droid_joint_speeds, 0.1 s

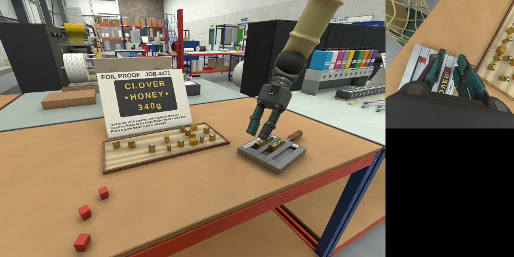R joints 146 31 -19 123 23 -35 32, 512 -376 952, -4 54 -84, 100 8 0, 29. Torso joints 706. Base. Camera 225 105 1210, 72 -55 -43, -61 -80 0

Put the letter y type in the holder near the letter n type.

[-0.14, -0.20, 0.32, -0.12, 0.06, -0.11, 0.13, 0.74, 0.000, 0.000, 0.000, 0.00]
